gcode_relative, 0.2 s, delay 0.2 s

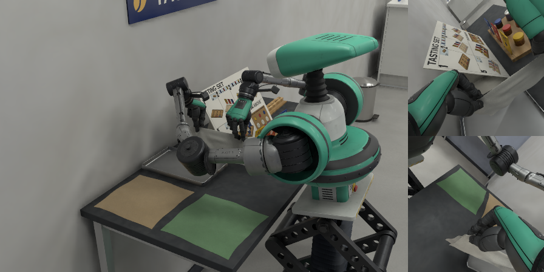R 345 -84 982, 1 -1 -100, 5 100 -1, 0, tips 15 40 125, 24 50 126, 4 48 126, -10 43 56, -22 42 51. L 529 -87 982, 0 0 -100, 2 100 0, 0, tips 16 -38 125, 23 -50 126, 8 -49 126, -10 -42 56, -22 -42 51. Base. Camera -283 1263 1676, 46 -78 -42, -87 -49 -3

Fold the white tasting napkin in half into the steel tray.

T1 G91 G1 X0.0 Y0.0 Z0.0 A0.0 B0.0 C0.0 S0.2
